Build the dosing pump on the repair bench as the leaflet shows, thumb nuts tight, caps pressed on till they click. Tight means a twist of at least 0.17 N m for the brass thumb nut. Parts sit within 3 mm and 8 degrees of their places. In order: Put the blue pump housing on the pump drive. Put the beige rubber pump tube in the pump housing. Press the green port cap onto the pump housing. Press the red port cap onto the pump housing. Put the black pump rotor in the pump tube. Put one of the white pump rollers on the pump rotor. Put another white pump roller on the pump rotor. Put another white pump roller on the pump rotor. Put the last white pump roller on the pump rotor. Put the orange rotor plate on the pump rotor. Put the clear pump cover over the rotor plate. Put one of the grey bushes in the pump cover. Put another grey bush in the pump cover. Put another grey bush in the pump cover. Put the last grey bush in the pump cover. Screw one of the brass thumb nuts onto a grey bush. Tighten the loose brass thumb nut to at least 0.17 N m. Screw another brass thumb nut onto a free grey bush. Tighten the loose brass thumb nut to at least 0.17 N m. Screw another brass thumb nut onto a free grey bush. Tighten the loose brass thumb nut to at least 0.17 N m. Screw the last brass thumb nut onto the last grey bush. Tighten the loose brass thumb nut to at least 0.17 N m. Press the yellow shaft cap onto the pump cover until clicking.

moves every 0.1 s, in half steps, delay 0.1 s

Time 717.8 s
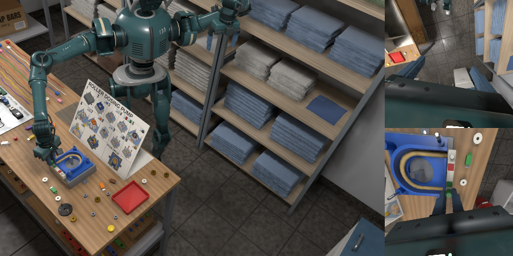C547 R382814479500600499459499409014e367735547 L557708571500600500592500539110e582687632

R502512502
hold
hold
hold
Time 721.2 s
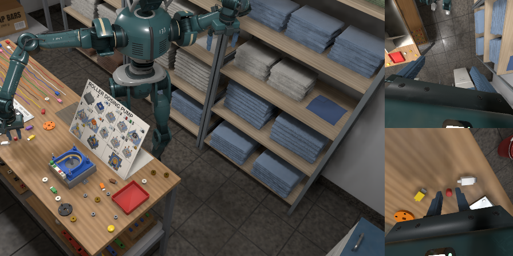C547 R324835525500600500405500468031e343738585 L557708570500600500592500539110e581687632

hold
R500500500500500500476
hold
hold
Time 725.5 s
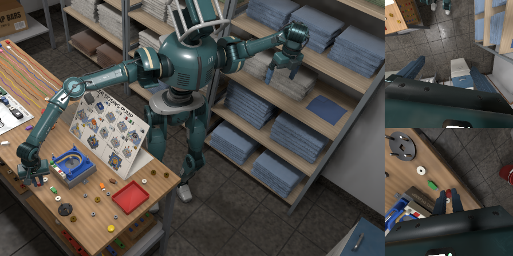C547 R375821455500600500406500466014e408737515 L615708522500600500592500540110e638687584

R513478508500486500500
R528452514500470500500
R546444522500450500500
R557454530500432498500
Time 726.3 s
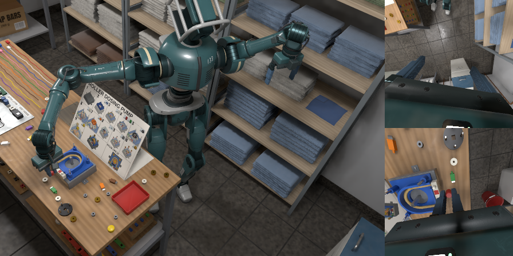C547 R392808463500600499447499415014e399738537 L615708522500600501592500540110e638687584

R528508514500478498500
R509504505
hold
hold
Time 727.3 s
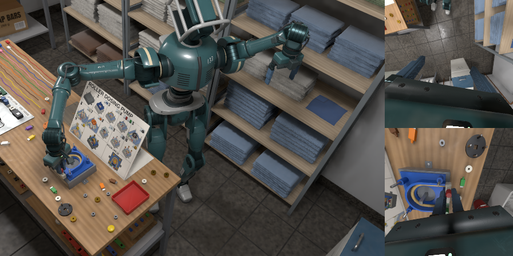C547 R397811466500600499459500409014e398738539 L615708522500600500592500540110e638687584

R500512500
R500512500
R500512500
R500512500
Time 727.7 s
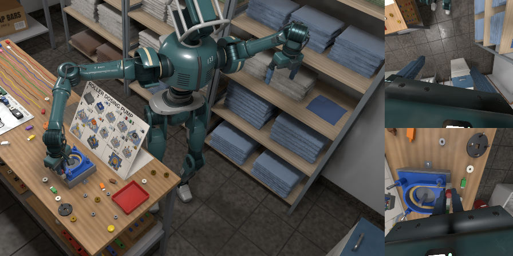C547 R397813466500600499459500409014e398738538 L615708522500600500592500540110e638687584

hold
hold
hold
R500502500
R502506500
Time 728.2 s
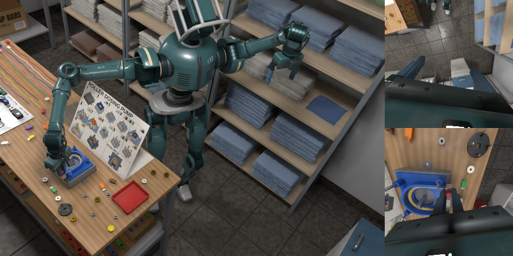C547 R397814466500600499459500409014e398738538 L615708522500600500592500540110e638687584

R502506500
R502508500
R502510500
R502512500
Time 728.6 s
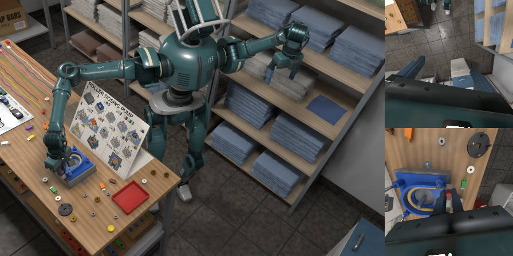C547 R397815466500600499459499409014e398738538 L615708522500600500592500540110e638687584

hold
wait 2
R502506500
R502500500500500498514
R502500498500500498512
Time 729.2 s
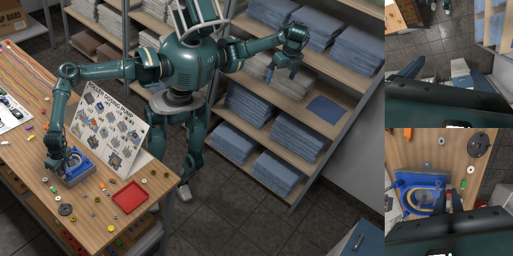C547 R397815466500600499459499409015e398738538 L615708522500600500592500540110e638687584

hold
hold
R500494498
R504468482500504500500
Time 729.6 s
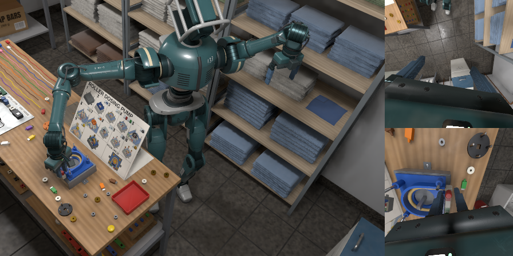C547 R398815466501600499459500409026e398738537 L615708522500600500592500540110e638687584

R509446461500508500500
R520458422500516500500
R529490389502526500500
R532530377502530502500
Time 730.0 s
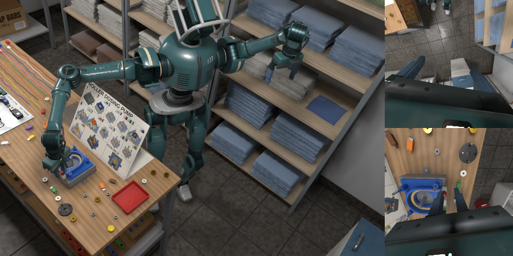C547 R400807455501600499451500413026e403736524 L615708522500600500592500540110e638687584

R528558391500530502540
R517560432500522502500
R508548469498512500500
R502542488498508500500
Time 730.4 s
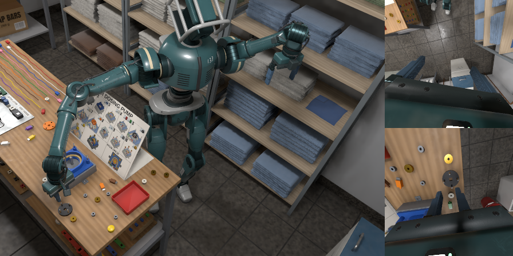C547 R405817436500600501436501423040e416738505 L615708522500600501592500540110e638687584

R501538492500506500500
R501524494
hold
R500500500
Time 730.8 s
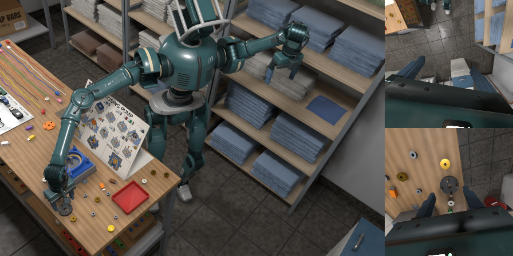C547 R405823434500600501433501425066e419740502 L615708522500600501592500540110e638687584

hold
R500504500
R498520500
R496536501
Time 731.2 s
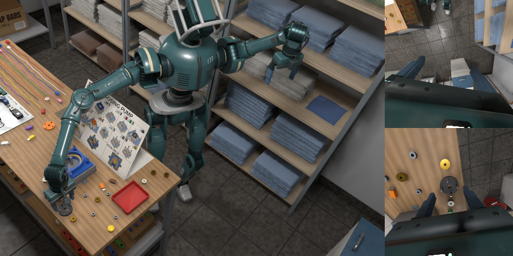C547 R405824434500600500433500425066e419741501 L615708522500600500592500540110e638687584

R497540504
R500534502
R500520500
hold
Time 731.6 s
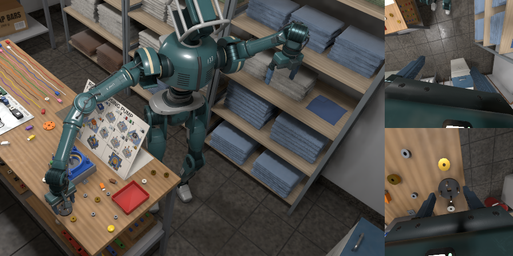C547 R405831434500600501433501425066e421745500 L615708522500600500592500540110e638687584

hold
R500500500498500500473
R500500500
hold
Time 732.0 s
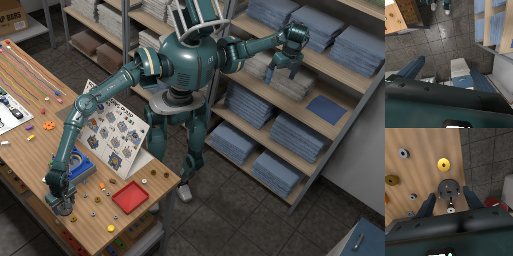C547 R405831434500600500433500425059e421745500 L615708522500600500592500540110e638687584

hold
hold
hold
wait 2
R500462502500488500500
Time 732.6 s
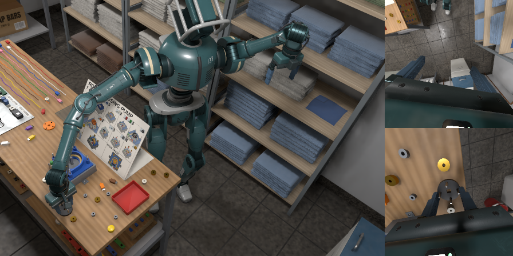C547 R405831434500600500433500425049e421745500 L615708522500600500592500540110e638687584

R499424508500472500500
R497398520500454500500
R497396536500440500500
R495404554502430500500
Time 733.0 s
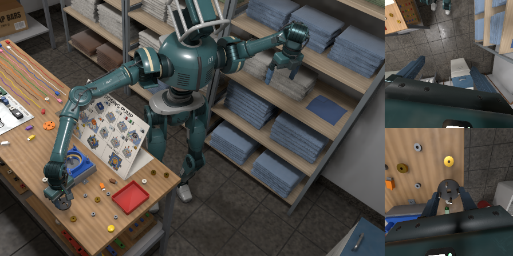C547 R404816437500600499453499411049e411737510 L615708522500600501592500540110e638687584

R493418570502424500500
R493434584502420500500
R494450594502420500500e459512598
R495468602502420498500e464520602
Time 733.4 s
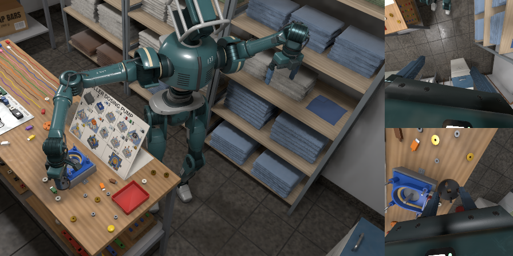C547 R403800452500600499507499400049e401736529 L615708522500600501592500540110e638687584

R494484606502422498500e473524601
R494502610502426498500e482524607
R492516608502432500500
R495532588502446498500
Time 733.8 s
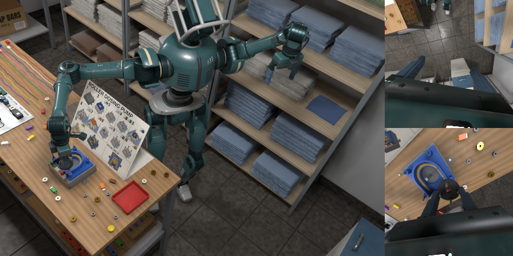C547 R402797474500600499558499418049e397741552 L615707522500600501592500540110e638686584

R496540562502464500500
R498528530502482500500
hold
hold
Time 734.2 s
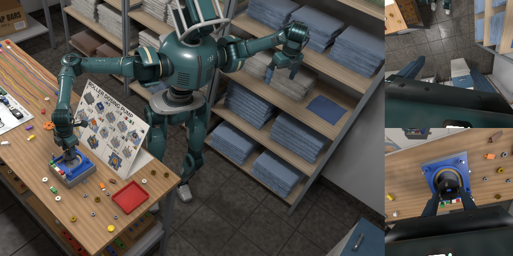C547 R402804485500600500575500434049e397741559 L615708522500600500592500540110e638686584

hold
R502502502
R504506503
R504510503
R502510502
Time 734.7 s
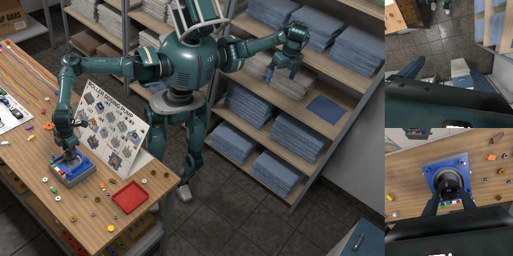C547 R402804486500600500574500433049e397741559 L615708522500600500592500540110e638686584

R500510502500498500500
R500512500
R498512500
R500512500
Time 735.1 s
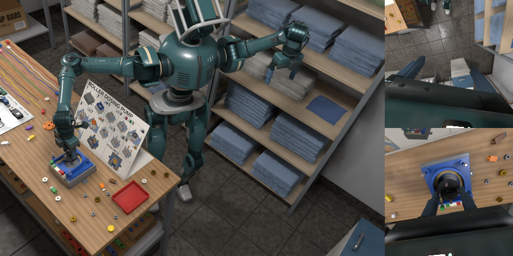C547 R402807486500600500575500434049e397741559 L615708522500600500592500540110e638686584

R500512500
R500510500
R500510500
R500512500
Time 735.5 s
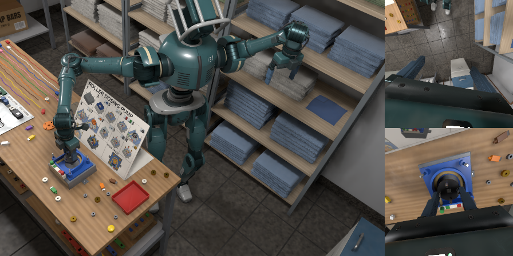C547 R402809486500600500575500434049e396741559 L615708522500600500592500540110e638686584

R500512500
R500510500
R500510500
R500512500
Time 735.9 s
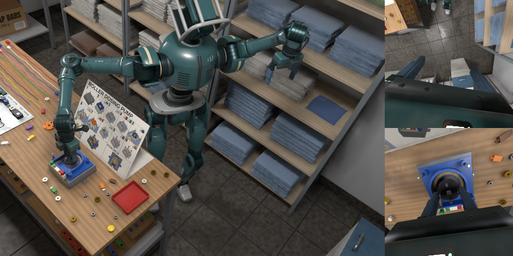C547 R402812486500600500575500434049e396741558 L615708522500600500592500540110e638686584

R500512500e501506496
R500512500e501506496
R500510500e501504496
R500510500e500502498
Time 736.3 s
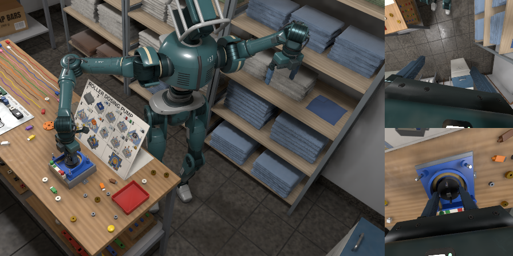C547 R402814486500600500575500434049e397742558 L615708522500600501592500540110e638686584

R500512500
R500512500
R500512500
R500512500
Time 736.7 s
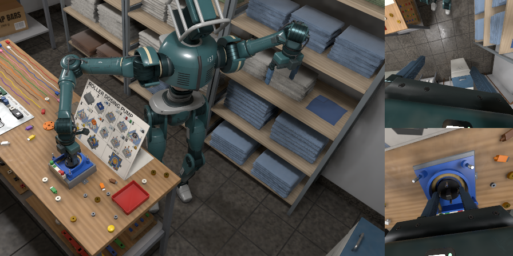C547 R402817486500600500575500434049e397742557 L615708522500600500592500540110e638686584

R500510500
R500510500
R500508500
hold
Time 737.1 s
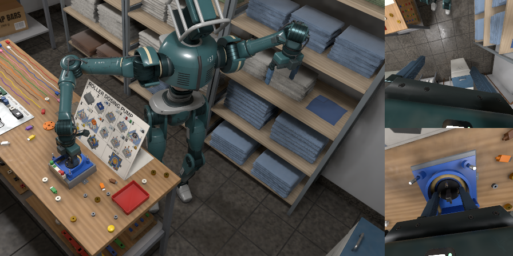C547 R402819486500600500575500434049e397742556 L615708522500600500592500540110e638686584

hold
hold
R500500500500500500514
R500500500500500500507
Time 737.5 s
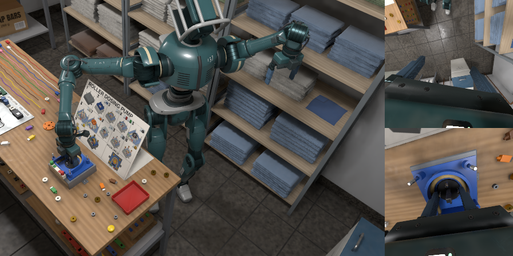C547 R402819486500600500575500434054e396742556 L615708522500600500592500540110e638686584

hold
hold
R496480497500502500500
R489446492500506500500e501502510
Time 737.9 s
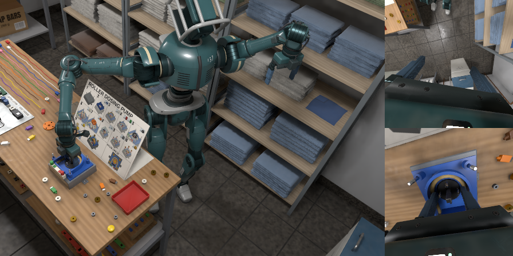C547 R402818485500600500575500433056e396742557 L615708522500600500592500540110e638686584

R466422479500514500500e500502498
R435418459500526500500e500496472
R411446444500536500482e501492448
R400488434500540500500e504490422
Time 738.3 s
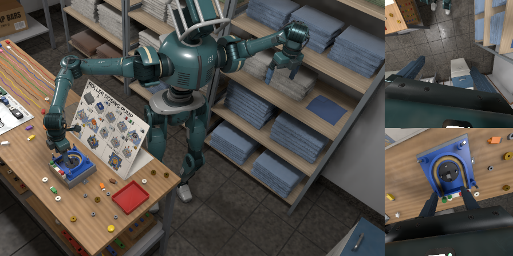C547 R390803478501600500562499422049e397741552 L615708522500600500592500540110e638686585

R411540442500542500500
R435586457500540502500
R459606474500534502500
R478600487499524504500
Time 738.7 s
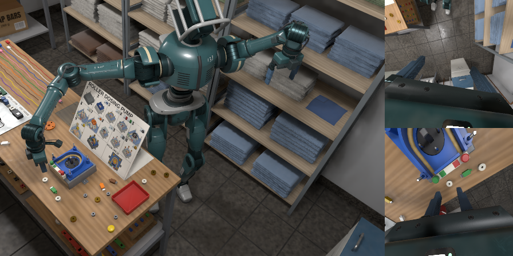C547 R376817469501600501539500408038e399739535 L615708522500600500592500540110e638686585

R489572494499516504500
R496536501
hold
hold
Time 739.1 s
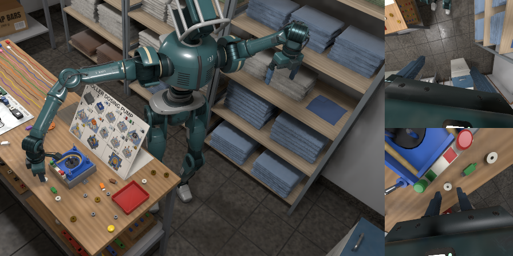C547 R375827469500600501532501405038e401738529 L615708522500600500592500540110e638686584

hold
hold
R502518500
R504536503
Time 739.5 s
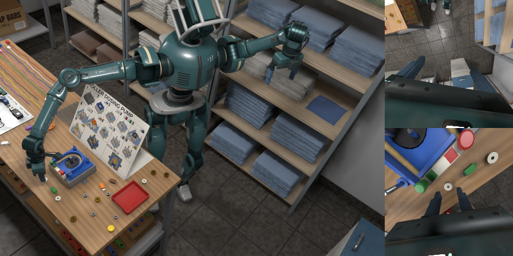C547 R375828469500600500532500405038e401738529 L615708522500600500592500540110e638686584

R504542503
R502534500
R500520500
hold
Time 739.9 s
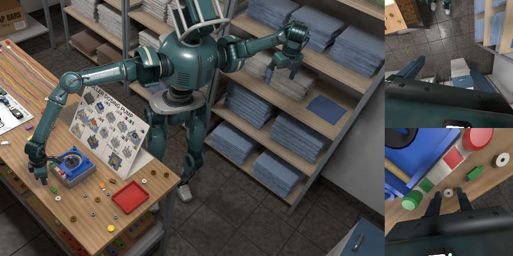C547 R375835469500600501532501405038e403737523 L615708522500600500592500540110e638686584

hold
R500498500498500500474
hold
R500500500
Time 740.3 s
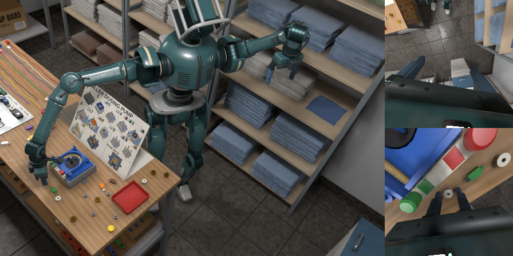C547 R375835469500600500532500405025e403737524 L615708522500600500592500540110e638686584

hold
hold
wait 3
R502468500500496498500
R506430503502492498500e477498555
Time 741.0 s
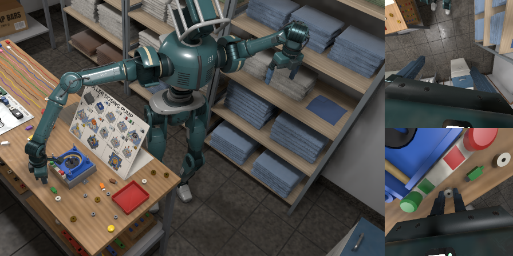C547 R375834469500600500532500405020e402737526 L615708522500600500592500540110e638686584

R509400507500482500500e473494569
R517388512500470500500
R538390521500460500500
R558408532502456500500
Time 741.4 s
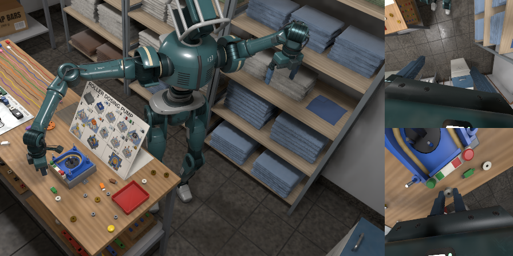C547 R378813470500600499547499412020e398736541 L615708522500600501592500540110e638686584

R579454543502456500500
R589502548502460500500
R571536540500470498500e498502534
R543548526500480498500e500508518
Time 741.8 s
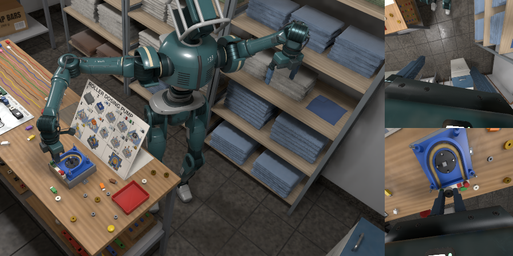C547 R394806479499600500571500429020e396735552 L615708522500600501592500540110e638686584

R521536511
hold
hold
hold
